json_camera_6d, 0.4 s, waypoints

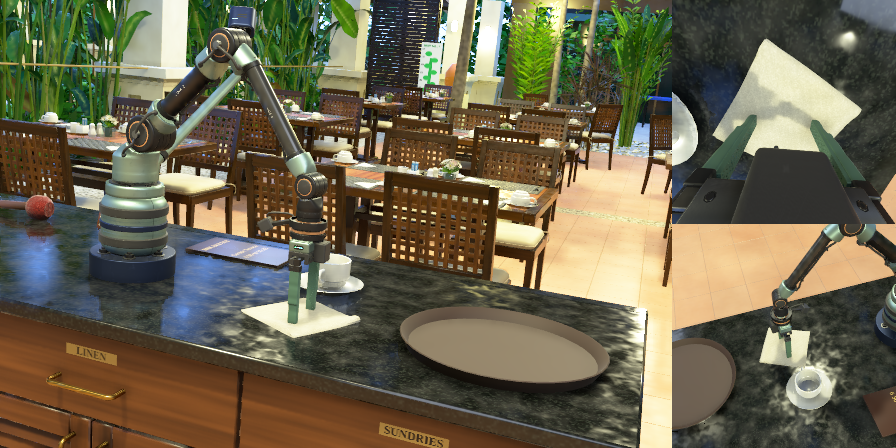R -63 159 1480, -8 97 21, -33 18 -93, 80. Camera 492, 8 -97 -21
{"arm": {"position": [-0.063, 0.159, 1.480], "rotation": [0.942, 0.142, -0.304, -0.326, 0.178, -0.929], "gripper": 0.080}}

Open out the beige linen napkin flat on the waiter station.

{"arm": {"position": [-0.061, 0.160, 1.483], "rotation": [0.807, 0.187, -0.561, -0.586, 0.128, -0.800], "gripper": 0.080}}
